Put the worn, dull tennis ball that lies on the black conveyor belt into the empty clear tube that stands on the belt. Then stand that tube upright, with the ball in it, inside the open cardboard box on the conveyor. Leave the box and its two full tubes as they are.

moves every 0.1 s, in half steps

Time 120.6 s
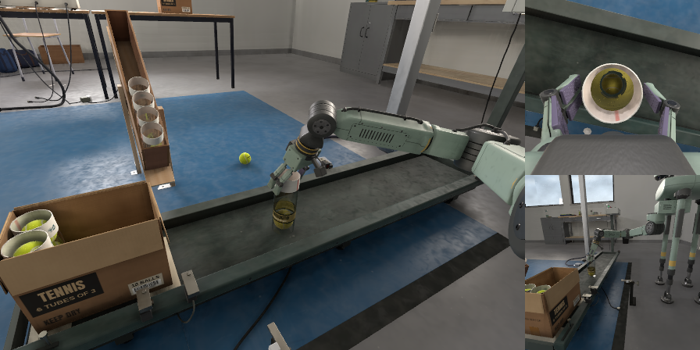C531 R523612430475592530576499565097e625563389

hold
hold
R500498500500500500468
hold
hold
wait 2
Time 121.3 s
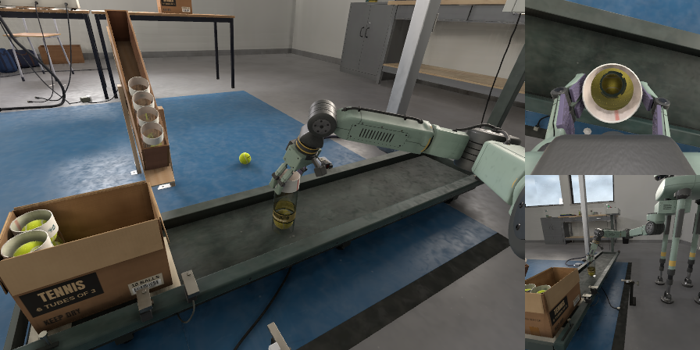C531 R523611430475592530576499565077e625563389

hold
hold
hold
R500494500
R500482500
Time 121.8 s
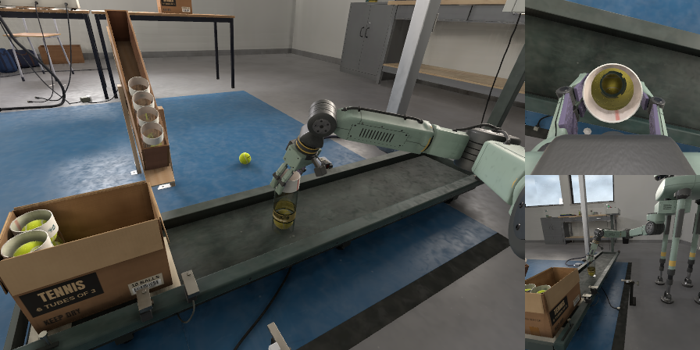C531 R523611430475592530576499565073e625563389

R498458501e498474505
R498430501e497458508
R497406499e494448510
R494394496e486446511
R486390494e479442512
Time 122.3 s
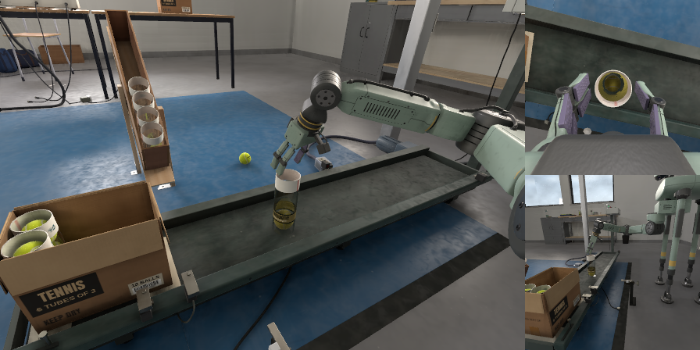C531 R522592430475592530576499565074e623553391

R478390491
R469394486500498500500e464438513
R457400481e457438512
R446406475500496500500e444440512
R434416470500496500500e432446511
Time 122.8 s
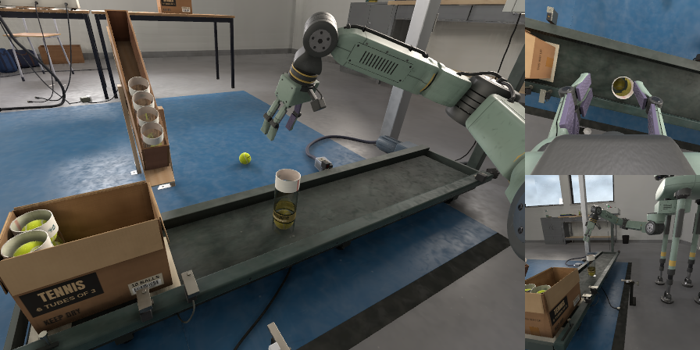C531 R512564425475592529575500567065e612537395

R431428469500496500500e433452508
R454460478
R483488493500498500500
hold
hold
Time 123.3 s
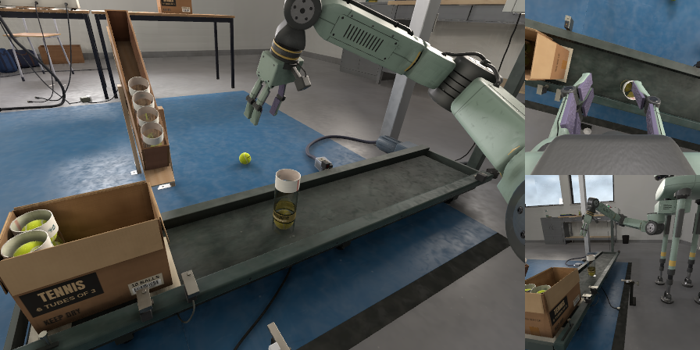C531 R503555421474592528573500568065e603530396

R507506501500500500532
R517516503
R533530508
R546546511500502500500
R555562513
